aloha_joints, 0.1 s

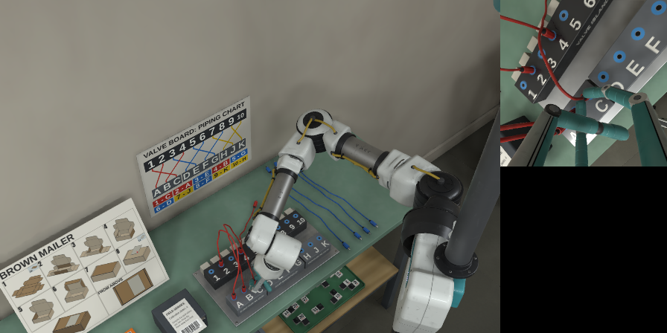R joints 86 32 -103 117 -122 88 116, 457 -91 79, 34 -18 -92, -82 42 -39, 34, tips 0 53 155, 8 1 199, -10 1 198. Torso joints 402. Base. Camera 153 752 1565, 23 -63 -74, -95 -32 -2
[1.493, 0.558, -1.802, 2.038, -2.135, 1.533, 2.031, 0.20, 0.000, 0.053, 0.155, 0.008, 0.001, 0.199, -0.010, 0.001, 0.198, 0.402, 0.000, 0.000, 0.000]

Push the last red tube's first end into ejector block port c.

[1.499, 0.562, -1.797, 2.035, -2.128, 1.533, 2.023, 0.19, 0.000, 0.053, 0.155, 0.008, 0.006, 0.200, -0.007, 0.005, 0.200, 0.402, 0.000, 0.000, 0.000]
